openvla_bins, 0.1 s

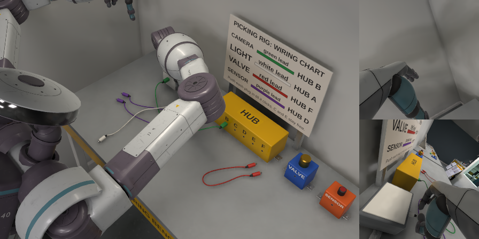R 25 -89 1618, 2 66 75, 52 63 -57, 2, tips 20 42 132, 27 73 136, 9 55 79. L -240 -459 1676, 1 67 75, 66 55 -50, 119, tips 22 14 152, 30 -130 154, 6 -130 154. Base. Camera 1209, 0 -67 -74

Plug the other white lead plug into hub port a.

118 130 120 127 143 144 26 128 128 128 128 128 128 128 127 130 128 128 128 128 128 128 255 128 128 128 128 128 128 128 128 128 128 128 128
